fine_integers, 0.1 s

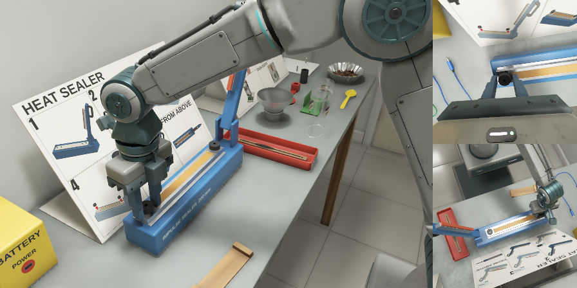R 559 104 93, 0 0 -100, -6 -100 0, 34. Camera 204 443 544, 43 -71 -55, -85 -52 0
55914,10404,9300,-31355,974,-73,3414

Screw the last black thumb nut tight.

55929,10417,9290,-31413,-532,46,1614
